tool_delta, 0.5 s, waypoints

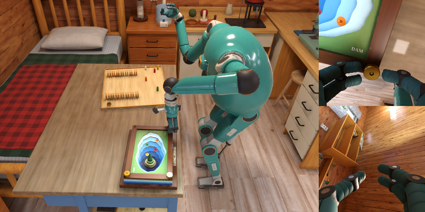R 45 576 1741, -42 -56 -72, 87 -47 -15, 20, tips 0 -20 145, 12 18 147, -12 18 147. L 56 860 921, 1 100 0, -18 0 98, 30, tips 0 24 129, 12 -23 131, -12 -23 131. Base. Camera 1765, 0 62 78, 100 0 0

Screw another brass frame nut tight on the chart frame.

R500500500500500500501i500500500m500501500 L500500500500500375501t500500500i500500500m500500500 B500500500
